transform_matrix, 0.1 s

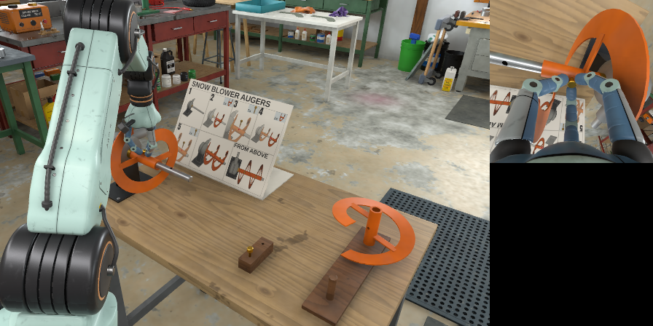R 384 432 167, 1 9 -100, 11 99 9, 13, tips 0 -14 146, 13 8 146, -13 7 147. Base. Camera -154 -451 694, 64 59 -49, 68 -73 2
matrix: -0.993 0.114 0.013 0.384 0.114 0.989 0.089 0.432 -0.002 0.090 -0.996 0.167; gripper: 0.013; thumb: 0.000 -0.014 0.146; index: 0.013 0.008 0.146; middle: -0.013 0.007 0.147
base: 0.000 0.000 0.000

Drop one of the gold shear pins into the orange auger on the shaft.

matrix: -0.993 0.113 0.013 0.384 0.114 0.989 0.090 0.432 -0.002 0.091 -0.996 0.167; gripper: 0.019; thumb: 0.000 -0.017 0.146; index: 0.016 0.009 0.146; middle: -0.014 0.008 0.147
